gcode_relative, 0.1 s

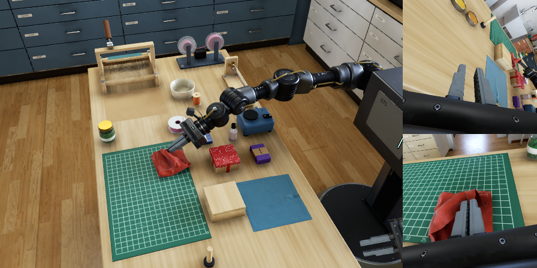R 927 -137 870, 89 19 -42, 23 -97 3, 3. L 511 423 929, 86 -27 -43, 4 -81 59, 16. Camera 1067 797 1816, -19 -71 -68, -97 26 0

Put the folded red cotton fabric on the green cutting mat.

T1 G91 G1 X-0.5 Y-1.5 Z-3.7 A-0.4 B0.6 C0.0 S4.9
